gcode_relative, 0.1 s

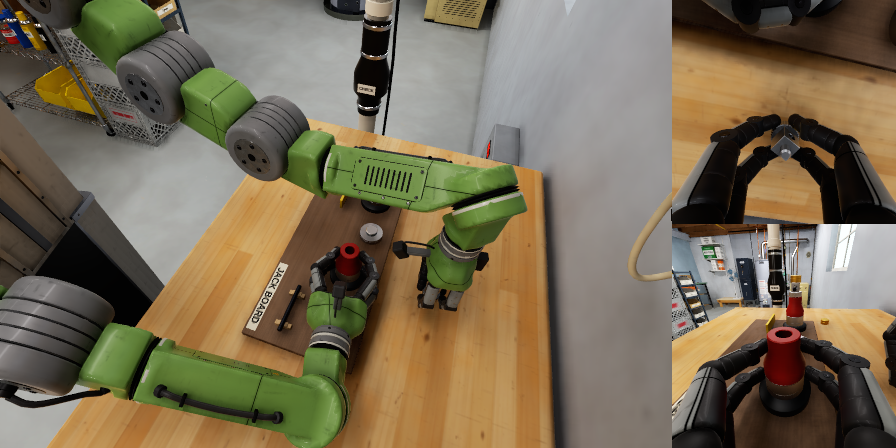R 485 33 64, 8 98 -18, 100 -9 0, 28, tips 19 -21 146, 18 22 146, -18 30 146, -18 -29 146. L 640 4 38, -1 0 -100, 5 100 0, 7, tips 19 12 146, 18 -11 146, -18 -8 145, -18 9 145. Base. Camera 488 -290 589, -5 61 -79, 99 11 2

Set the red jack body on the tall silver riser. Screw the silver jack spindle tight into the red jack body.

T1 G91 G1 X0.0 Y0.0 Z0.0 A0.0 B0.0 C0.0 S12.5
T2 G91 G1 X-0.6 Y0.0 Z9.7 A0.1 B-0.2 C2.1 S0.0
